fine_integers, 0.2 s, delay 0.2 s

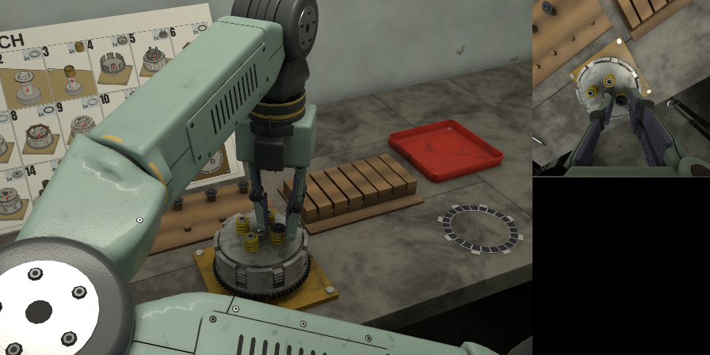R 615 15 115, 0 0 -100, -67 -74 0, 26. Base. Camera 167 286 538, 71 -41 -57, -51 -86 -3
61514,1457,11483,-29251,11360,28,2573,0,0,0

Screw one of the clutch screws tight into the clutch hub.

61520,1451,11097,-29257,11349,32,2571,-8,1,0
